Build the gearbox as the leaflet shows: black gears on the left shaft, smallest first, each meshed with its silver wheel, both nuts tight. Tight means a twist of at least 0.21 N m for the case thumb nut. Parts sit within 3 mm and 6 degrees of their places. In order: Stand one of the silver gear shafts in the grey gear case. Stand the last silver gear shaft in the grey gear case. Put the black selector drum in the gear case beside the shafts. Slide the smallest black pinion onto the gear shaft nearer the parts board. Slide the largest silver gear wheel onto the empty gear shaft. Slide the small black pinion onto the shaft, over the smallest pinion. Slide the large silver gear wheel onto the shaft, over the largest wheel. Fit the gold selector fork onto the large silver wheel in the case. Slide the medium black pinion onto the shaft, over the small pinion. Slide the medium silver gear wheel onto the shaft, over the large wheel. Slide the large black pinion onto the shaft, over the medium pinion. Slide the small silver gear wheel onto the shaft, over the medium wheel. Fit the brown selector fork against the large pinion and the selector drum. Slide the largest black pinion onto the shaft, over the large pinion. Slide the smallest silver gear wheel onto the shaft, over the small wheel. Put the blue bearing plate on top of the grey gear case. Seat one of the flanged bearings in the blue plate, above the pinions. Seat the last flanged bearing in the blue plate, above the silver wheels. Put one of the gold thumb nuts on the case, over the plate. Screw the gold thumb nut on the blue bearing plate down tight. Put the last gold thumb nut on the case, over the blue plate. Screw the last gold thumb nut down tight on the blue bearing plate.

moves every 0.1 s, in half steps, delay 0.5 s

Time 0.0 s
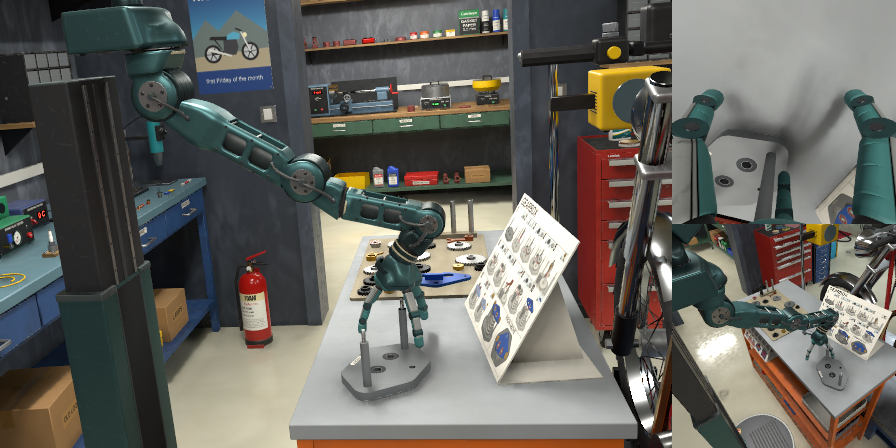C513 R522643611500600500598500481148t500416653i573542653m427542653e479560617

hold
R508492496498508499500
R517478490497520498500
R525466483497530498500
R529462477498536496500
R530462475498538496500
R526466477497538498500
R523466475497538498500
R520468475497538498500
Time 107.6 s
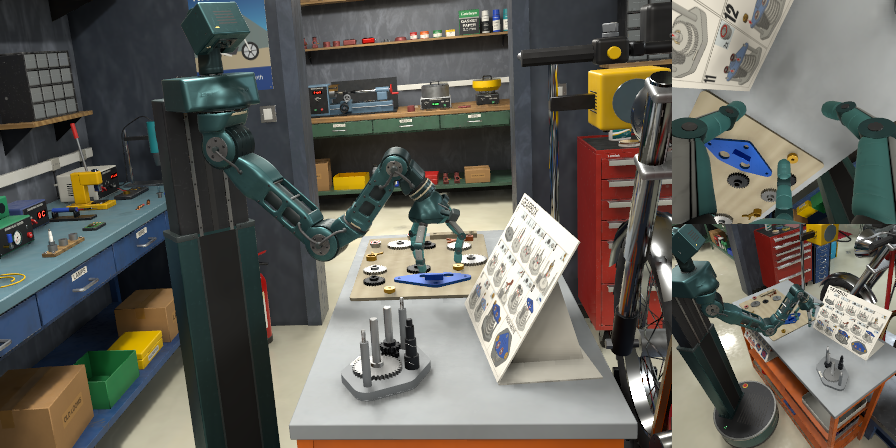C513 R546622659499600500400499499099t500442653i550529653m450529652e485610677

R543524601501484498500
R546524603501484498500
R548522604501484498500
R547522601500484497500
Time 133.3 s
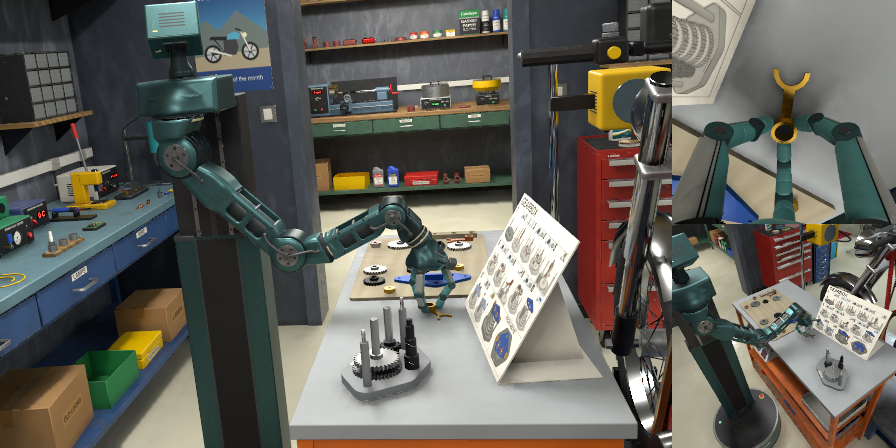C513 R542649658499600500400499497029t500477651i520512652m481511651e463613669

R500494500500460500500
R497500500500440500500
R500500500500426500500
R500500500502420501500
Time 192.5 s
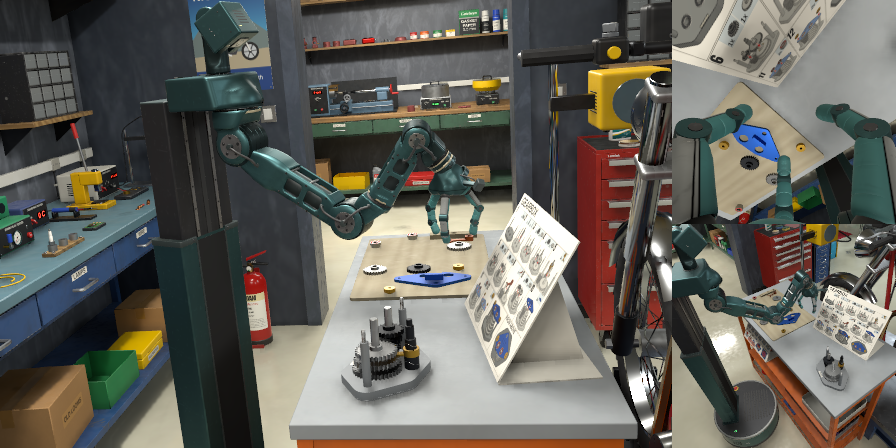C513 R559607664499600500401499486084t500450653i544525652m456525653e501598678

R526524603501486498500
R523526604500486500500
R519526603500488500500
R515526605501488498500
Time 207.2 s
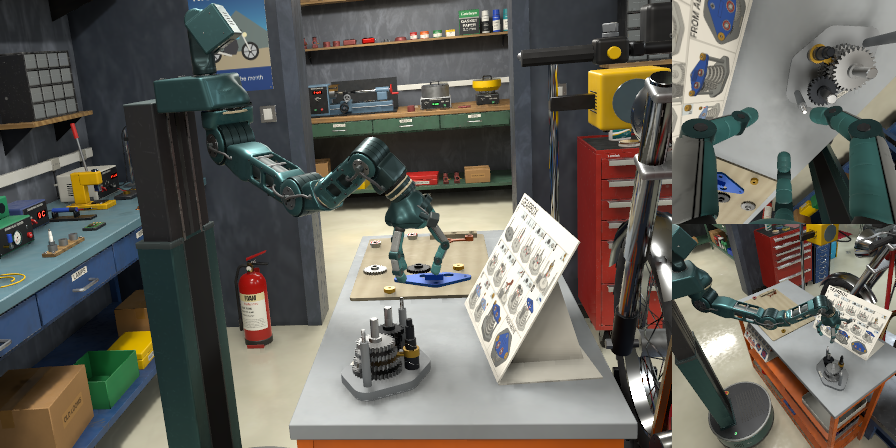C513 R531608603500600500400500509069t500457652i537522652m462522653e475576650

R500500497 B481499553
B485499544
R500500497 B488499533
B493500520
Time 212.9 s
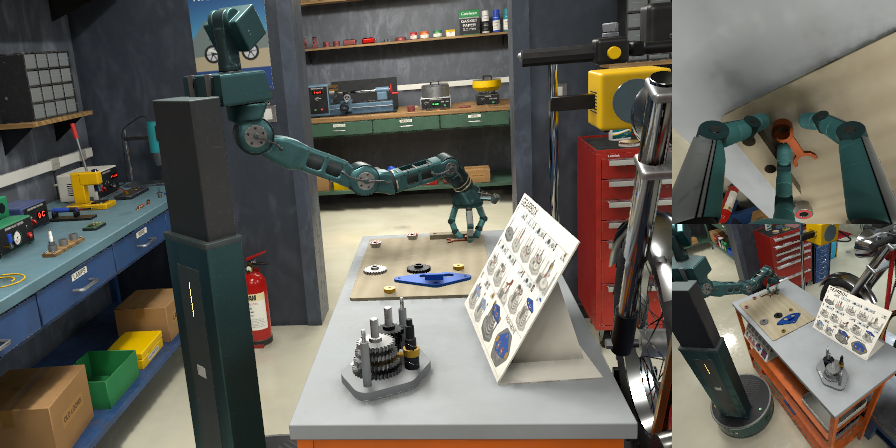C513 R591647794500600499410499456039t500472652i524514653m476514652e511591771

R500480500m518489489
R500462500i480488488
R500458500t500515493i479488488m519489489
R500466500t500516492i478487486m521488487
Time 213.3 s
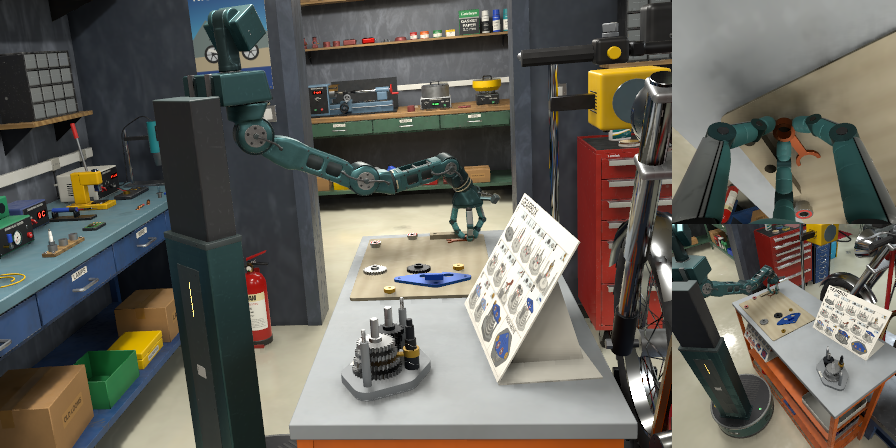C513 R591647794500600499410499456022t500480651i517510651m484509651e511592771

R500480500t500519490i475486484m523487485
Rt500520489i473485482m525486483
hold
hold
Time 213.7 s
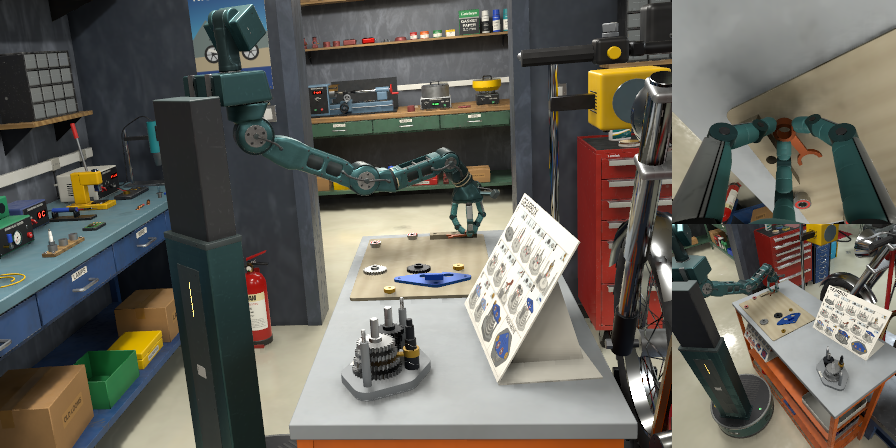C513 R591642794500600499410500456021t500481651i517510651m485509651e511591772

R501484478500498500500
R501466454500496500500
R502450430502496501500
R504442416502494501500
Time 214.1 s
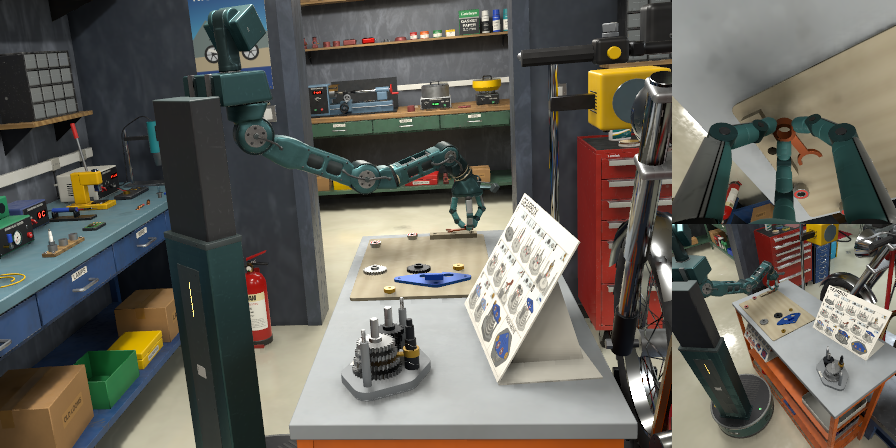C513 R591639794500600499410500456020t500482651i517510651m485509651e511590772

R506440413500494500500
R505444422500494500500
R504458441
R504472461499498502500
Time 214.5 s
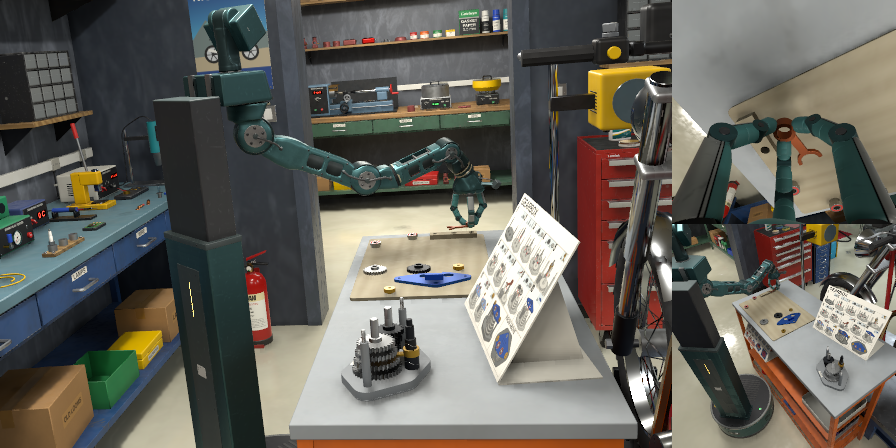C513 R591634788500600499411500455020t500482651i517510651m485509651e512591769

R501486481499498502500
R499496494
hold
hold
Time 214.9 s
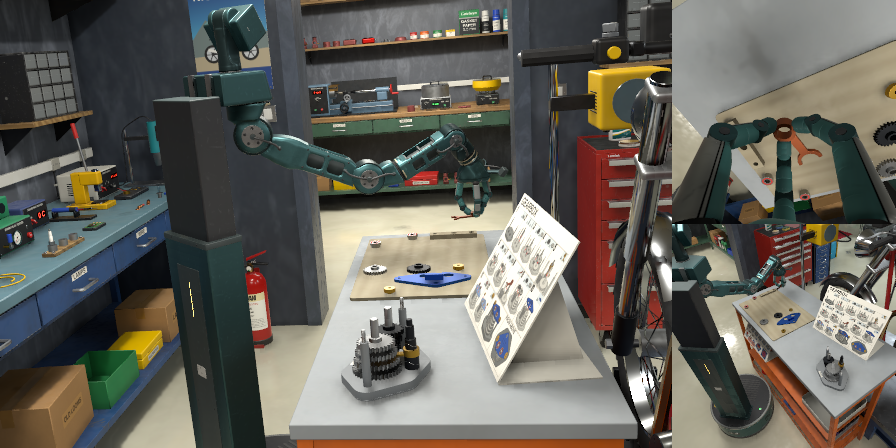C513 R592622770500600500413500451020t500482651i517510651m485509651e515588759

R500494500
R500482500e500484500
R500464500e500468500
R500452500e500458500
R499454502e500458500
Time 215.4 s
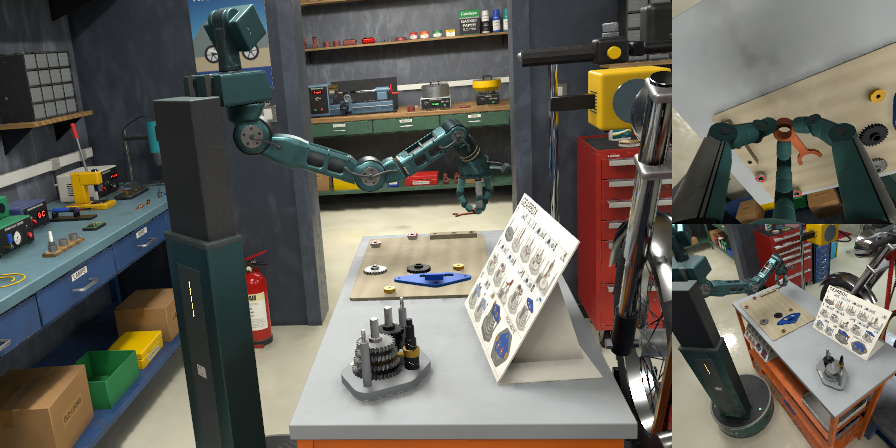C513 R593619766500600500413499450020t500482651i517510651m485509651e516586756

R499458502e500460500
R500462500m525487483e500464500
R500466500m525487483e498468499
R500474500t500519490m525487483e497470500
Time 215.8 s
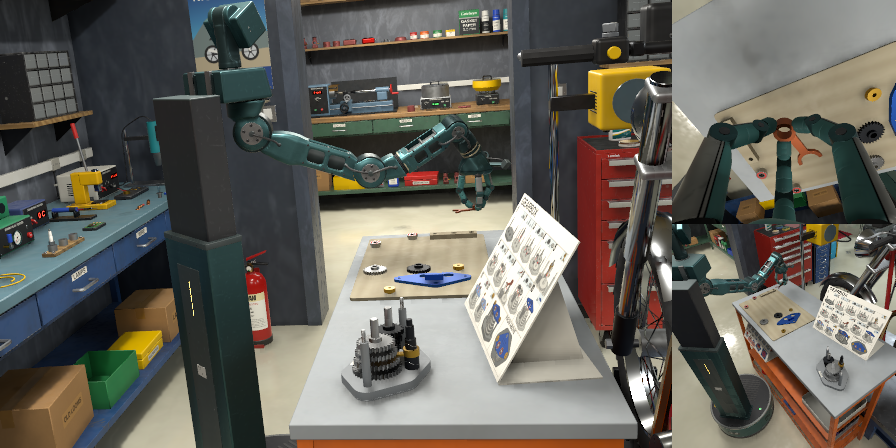C513 R593615766500600499413499450020t500482651i517510651m485509651e516582756

R500486500m525487483e496478499
Rm525487483e496490499
Rm525487483
Rm525487483
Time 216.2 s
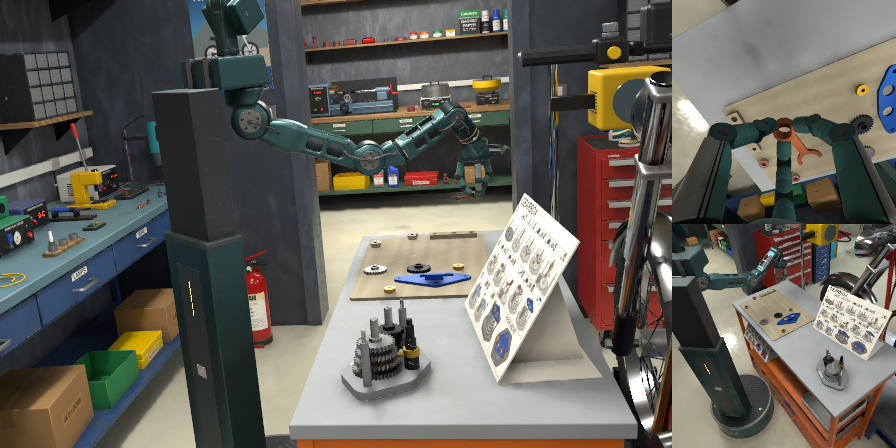C513 R593606766500600499413500450020t500482651i517510651m485509651e516573756

Rm525487483
Rm526487483 B499500500
Rm526487483 B493500502
Rm526487483 B482500505
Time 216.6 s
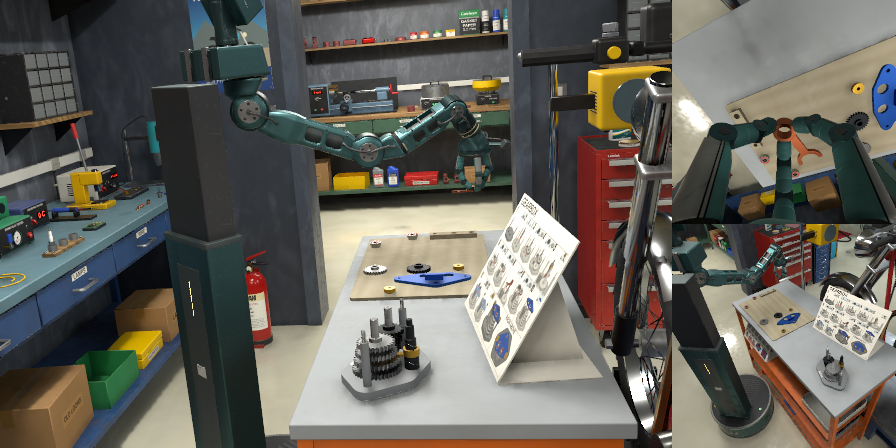C513 R593603766500600499413499450020t500482651i517510651m485509651e516569756

Rm526487483 B469499514
R492494494501500498500m525488483 B457498524
R490492497m526488483 B447498527
Rm526488483 B440497526
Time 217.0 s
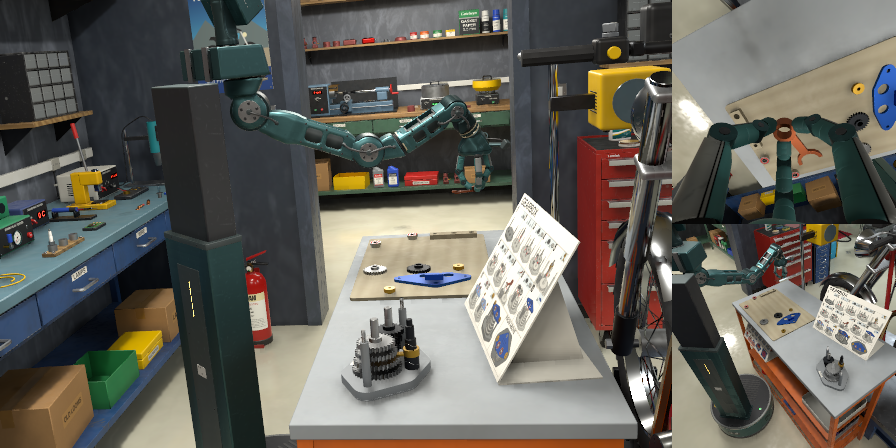C513 R593603766500600499413499450020t500482651i517510651m485509651e516569756

Rm526488483 B438497527
Rm526488483 B439497524
Rm526488483 B442497521
Rm526488483 B449497519
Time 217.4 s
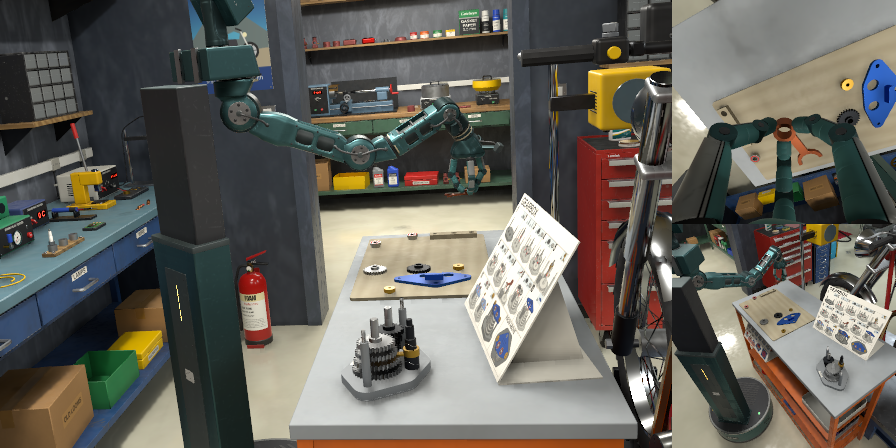C513 R584603760499600499414499450020t500482651i517510651m485509651e506569749

R502500501m526488483 B459497514
Rm526488483 B472497508
Rm526488483 B485497502
Rm526488483 B496497496
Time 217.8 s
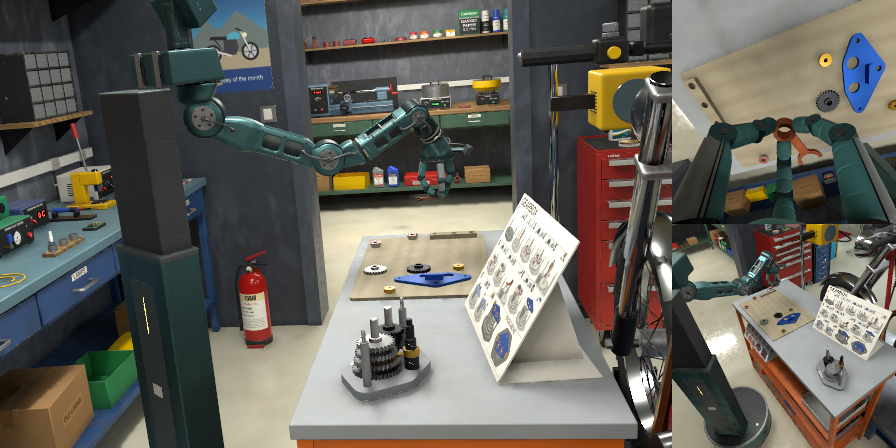C513 R561602753500600500417500445020t500482651i517510651m485509651e486569737

Rm526488483 B502497489
Rm526488483 B505497481
Rm526488483 B507497473
R499498494m526488483 B509497467
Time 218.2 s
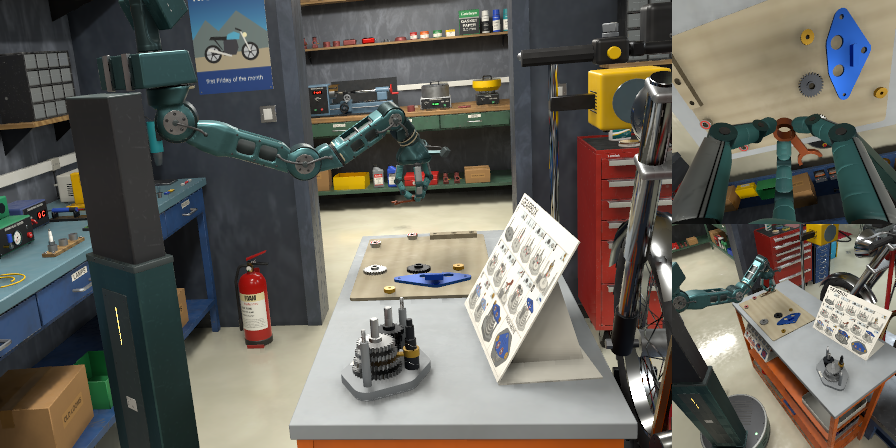C513 R546602747501600500419500441020t500482651i517510651m485509651e472569729

Rm526488483 B510497460
R501500498t501519490m526488483 B511497454
Rt501519490m526488483 B513497447
R501500498t501519490m526488483 B515497441
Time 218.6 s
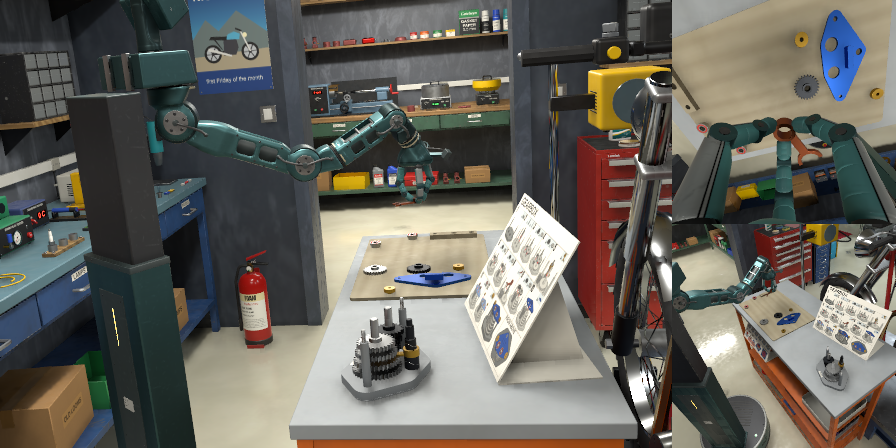C513 R548603743500600499418500443020t500482651i517510651m485509651e472569726

Rt501519490m526488483 B516497436
Rt501519490m526488483 B517497433
Rt501519490m526488483 B518497430
Rt501519490m526489483 B518496427
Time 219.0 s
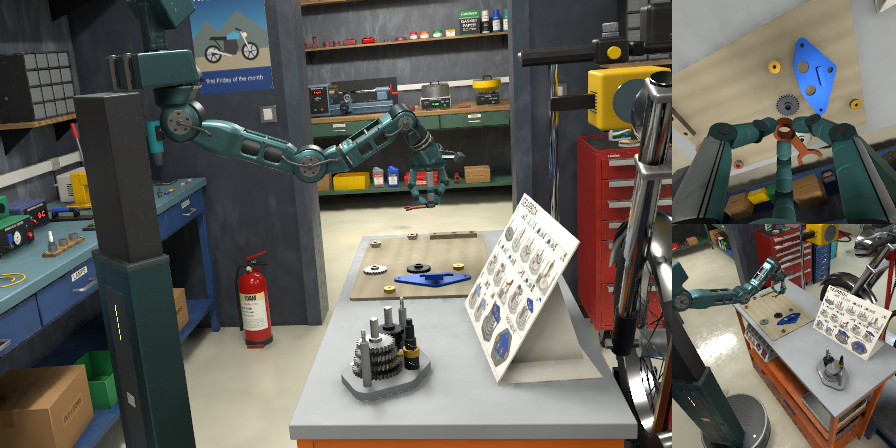C513 R555602723500600500411500454020t500482651i517510651m485509651e478569717

Rt501519490m526489483 B518496426
Rt501519490m526489483 B519496426
Rt501519490m526489483 B519497429
Rt501519490m526489483 B518497429
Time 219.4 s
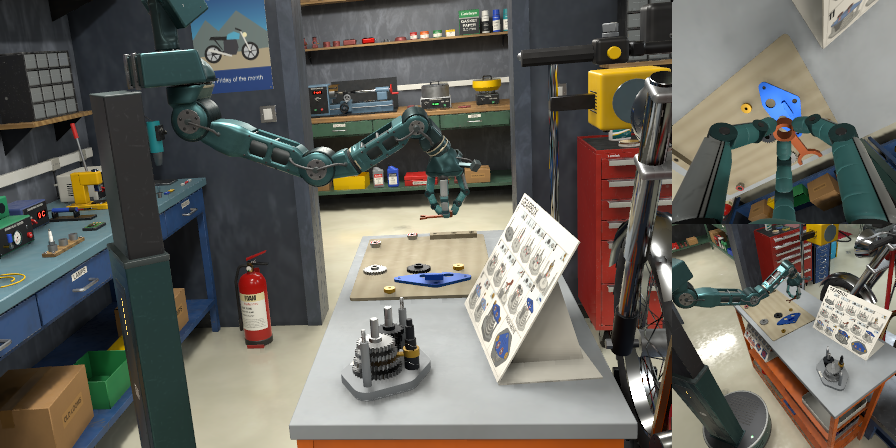C513 R561603691500600500404500473020t500482651i517510651m485509651e484569701

Rt501519490m526489483 B517497429
Rt501519490m526489483 B516497430
Rt501519490i473484482m526489483 B516497433
Rt501519490m526489483 B515497436
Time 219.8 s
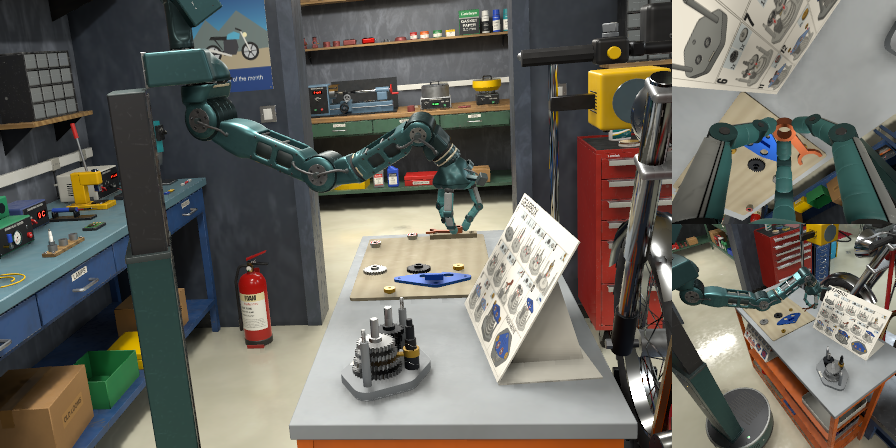C513 R559603652500600500400500498020t500482651i517510651m485509651e487569680

Rt501519490m526489483 B514497441
Rt501519490m526489483 B512497446
Rt501519490m526489483 B511497452
Rt501519490i473484482m526489483 B510497458
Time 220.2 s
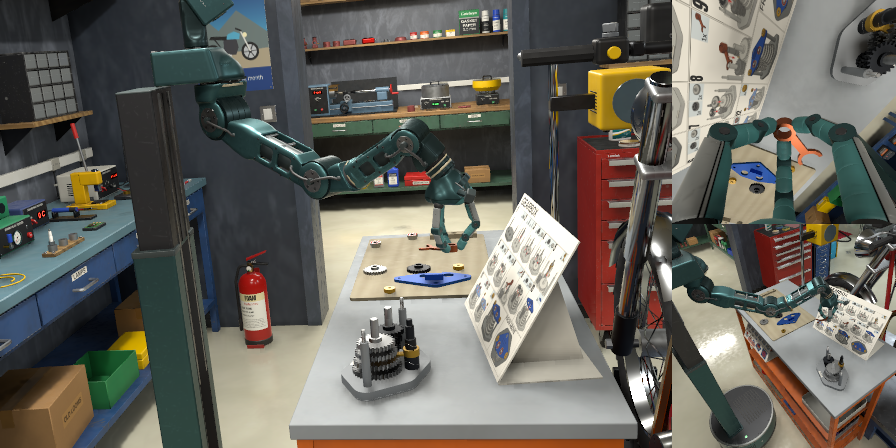C513 R550603617500600500402500522020t500481651i517510651m485509651e486569661

R499498502t501519490i473484482m526489483 B508497465
Rt501519490i473484482m526489483 B506497472
Rt501519490i473484482m526489483 B504497479
R500498503t501519490i473484482m526489483 B502497487
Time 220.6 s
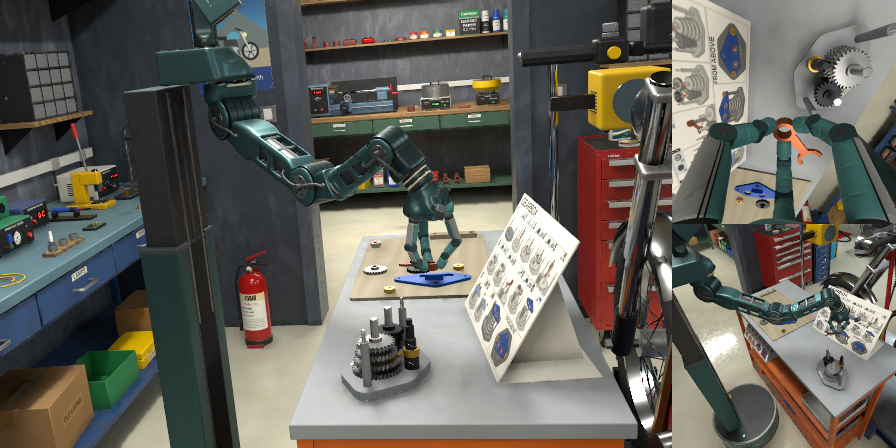C513 R535603590500600500408500540020t500481651i517510651m485509651e481569646

R502498504t501519490i473484482m526489483
Rt501519490i473483482m526489483
Rt501519490i473483482m526489483
R500500500t501519490i473483481m526489483
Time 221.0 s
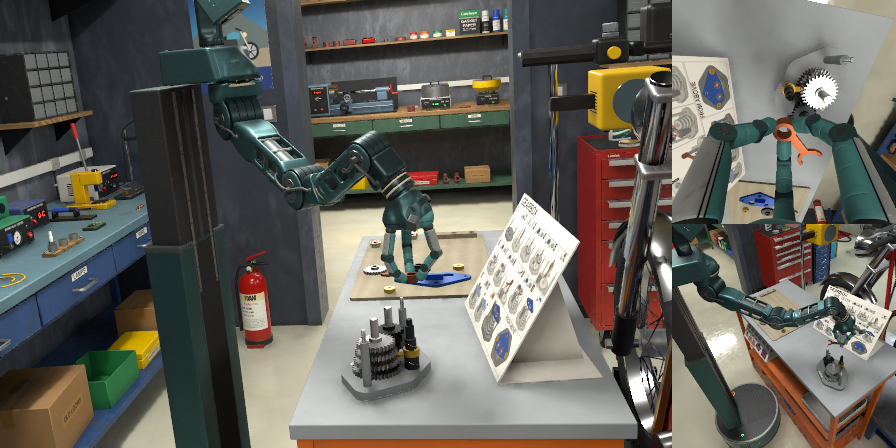C513 R524603576500600500413500550020t500481651i517510651m485509651e477569638

Rt501519490i473483481m526489483
Rt501519490i473483481m526489483
Rt501519490i473483481m526489483
Rt501519490i473483481m526489483
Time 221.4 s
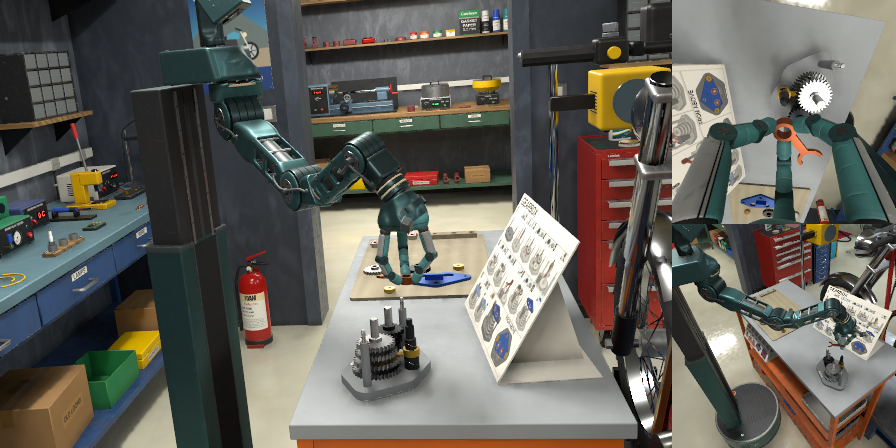C513 R523602574500600500414500551020t500481651i517510651m485509651e476569636

Rt501519490i473483481m526489483
Rt501519490i473483481m526489483
R500504503t501519490i473483481m526489483 B500500500
R502516514t501519490i473483481m526489483
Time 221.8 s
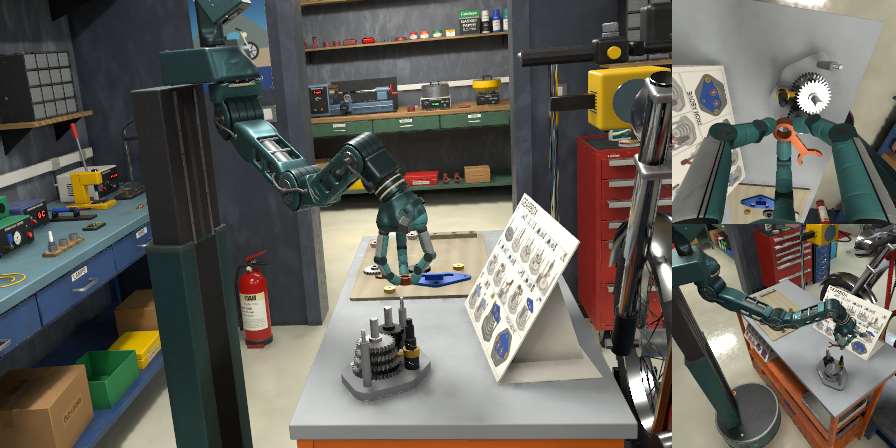C513 R522603574500600500414500552020t500481651i517510651m485509651e476569636

R504530525t501519490i473483481m526489483
R504542532t501519490i473483481m526489483
R506546532502498501500t501519490i473483481m526489483
R504538525t501519490i473483481m526490483
R503524517t501519490i473483481m526490483
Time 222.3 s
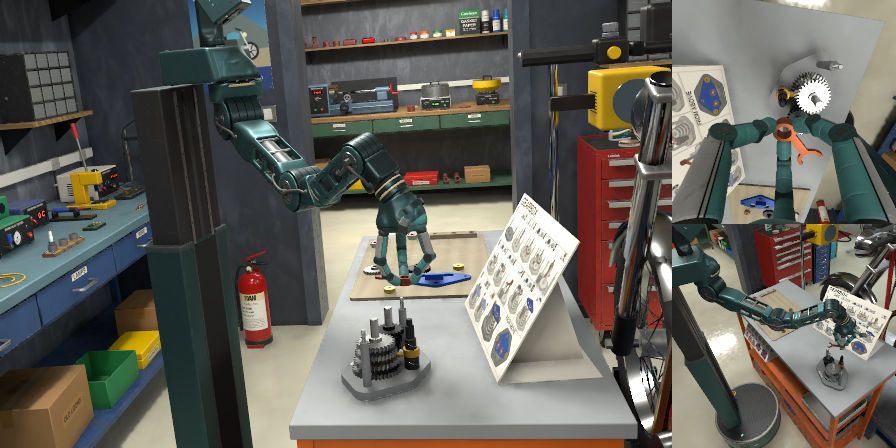C513 R522603574500600500414500552020t500481651i517510651m485509651e476569636

Rt501519490i473483481m526490483
R500502503t501519490i473483481m526490483
Rt501519490i473483481m526490483
Rt501519490i473483481m526490483
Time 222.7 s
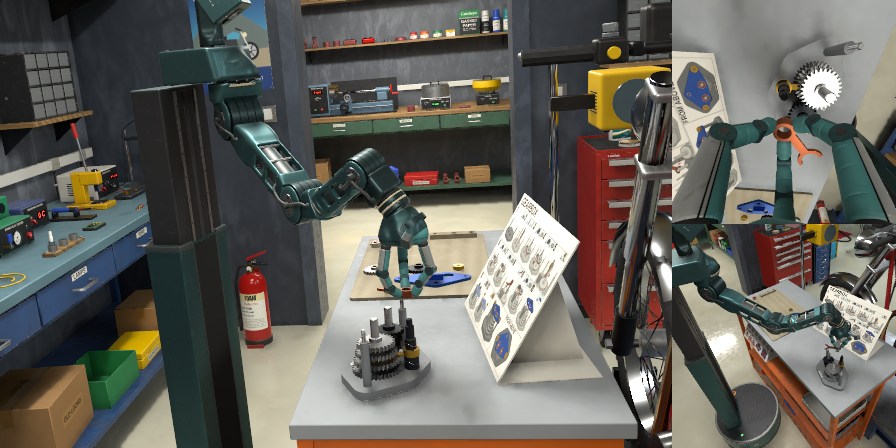C513 R523612581499600500414499551020t500481651i517510651m485509651e475578641

R499500494t501519490i473483481m526490483
R498500476t501519490i473483481m526490483
R495502459500502497500t501519490i473483480m526490483
R496506455t501519490i473483480m526490483
R497512463t501519490i473483481m526490483
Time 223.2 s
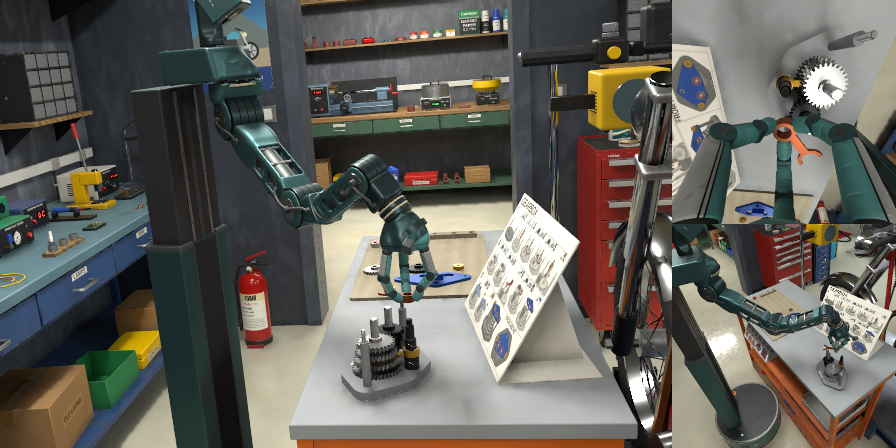C513 R523614582499600500414499551020t500481651i517510651m485509651e475580643

R500516480t501519490i474483482m526490483
R502522494t501519490i474483482m526490483
R502520501t501519491i474483482m526490484
R500518500t501519490i473483481m526490483
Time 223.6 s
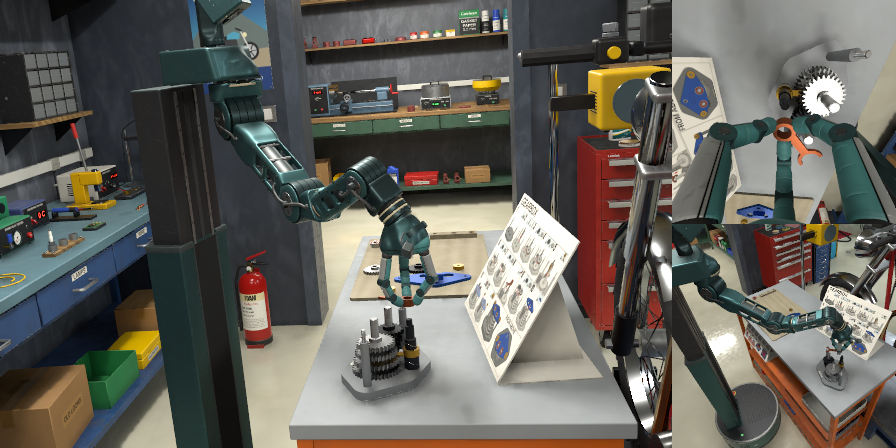C513 R523615576500600500414500552020t500481651i517510651m485509651e475577640

R500516500t501519490i473483481m526490483
R500518500t501519490i473483481m526490484
R499518502t501519490i473483482m526490484
R499516502t501519490i473483482m526490484
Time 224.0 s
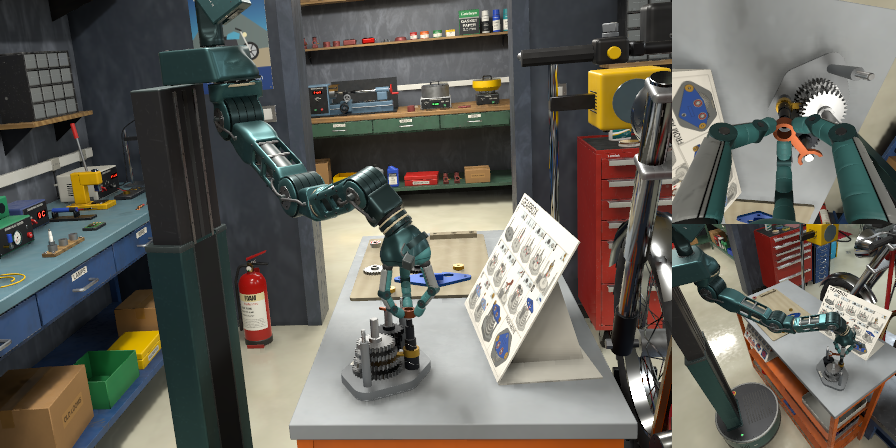C513 R523619572500600501414500552020t500481651i517510651m485509651e475573637

Rt501519490i474483482m526490484
Rt501519490i474483482m526490484
Rt501519490i474483482m525490484
Rt501519490i474483482m525490484
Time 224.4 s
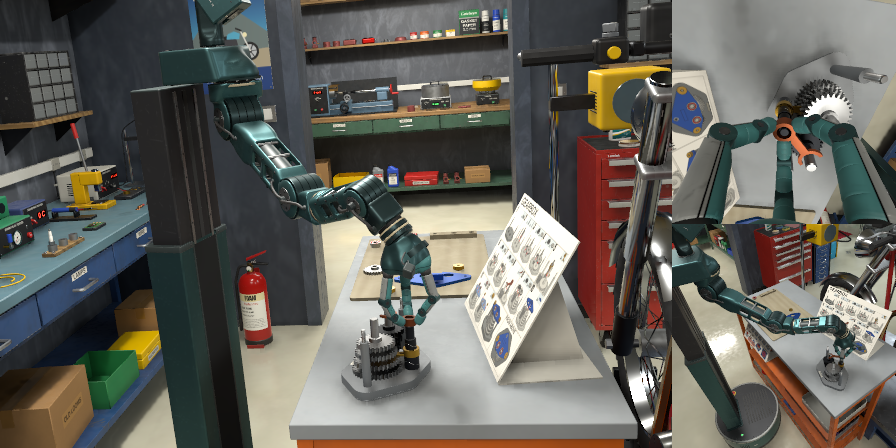C513 R523623572500600500414500552020t500481651i517510651m485509651e475574638

R499504502t501519490i474483482m525490484
R500488503t501519490i474483482m525490484
R502470501t501519490i473483481m525490484
R503458502t501519490i473483481m525490484
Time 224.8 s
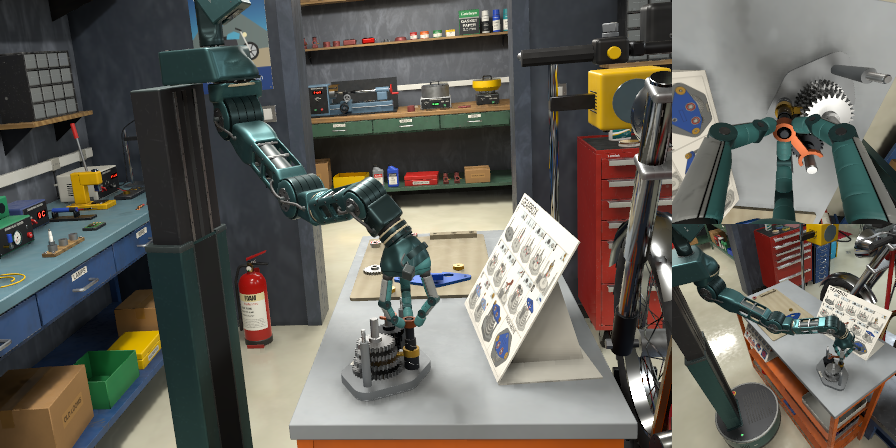C513 R523623572501600500414501552020t500481651i517510651m485509651e474574638

R502462511t501519490i474483481m525490484
R500474530t501519490i474483482m525490484
R501486543t501519490i474483481m525490484
R501496543t501519490i473483481m525491484
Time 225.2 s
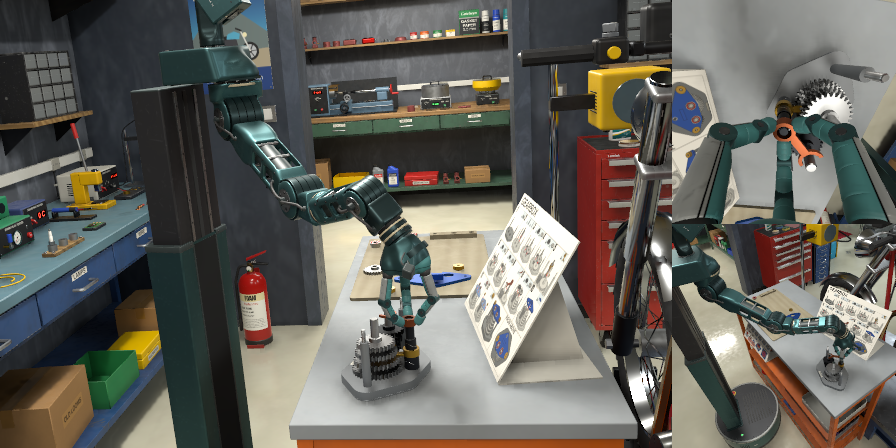C513 R523622573500600500414500552020t500481651i517510651m485509651e474574638

R499498532t501519490i473483481m525491484
R498500516t501519490i474483482m525491485
Rt501519490i474483482m525491485
Rt501519490i474482482m525491485
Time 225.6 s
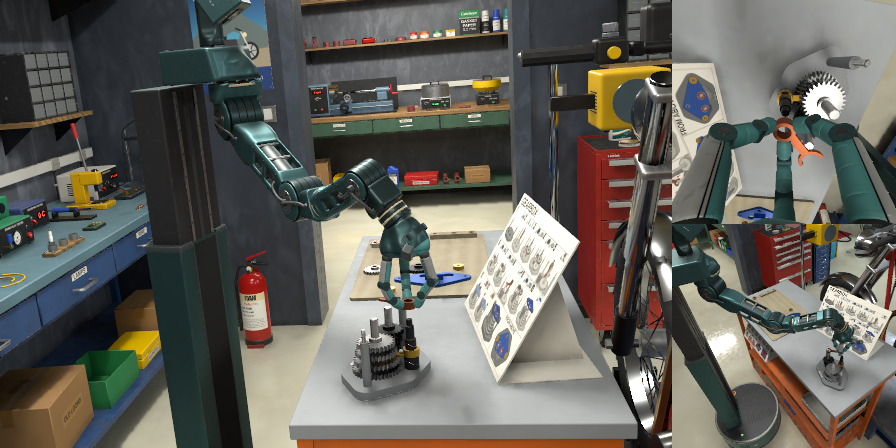C513 R523615577501600500414501552020t500481651i517510651m485509651e475575639

Rt501519490i473482481m525491484
R499500494t501519490i474482482m525491485
R498500476t501519490i474483482m525491485
R496502458t501519490i474482482m525491485
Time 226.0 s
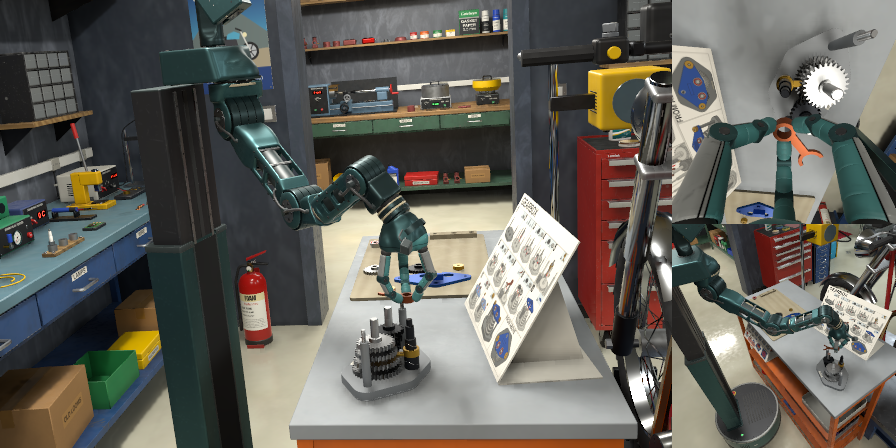C513 R523615582501600500414501552020t500481651i517510651m485509651e475581643

R497508456500502500500t501519490i474482482m525491485
R498514466t501519490i474482482m525491485
R499518482t501519490i474482482m525491485
R502522494t501519490i474482482m525491485
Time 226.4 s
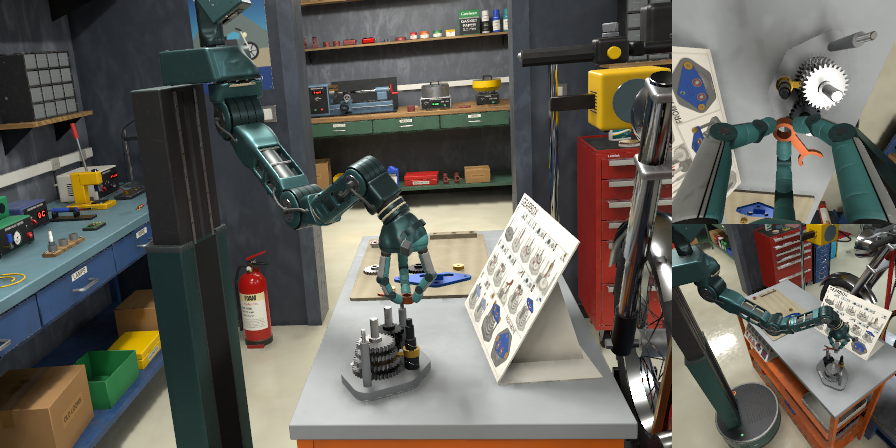C513 R523615581500600500414500552020t500481651i517510651m485509651e475581643

R503522500t501519490i474482481m525491485
R502520501t501519490i474482481m525491485
R500518500t501519490i474482482m525491485
R499514502t501519490i474482482m525491485
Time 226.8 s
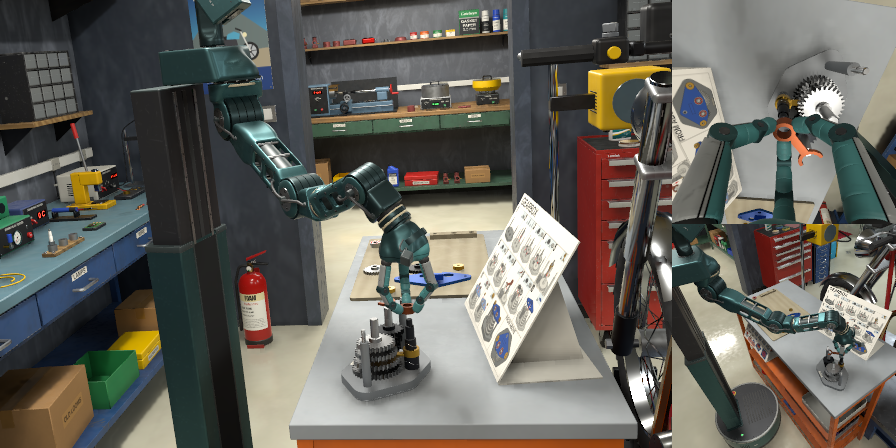C513 R522617573500600501415500552020t500481651i517510651m485509651e475574638

R500506503t501519490i474482482m525491485
R500500503t501519490i474482481m525491485
R499500502t501519490i474482481m525491485
R496500499t501519490i474482482m524491485
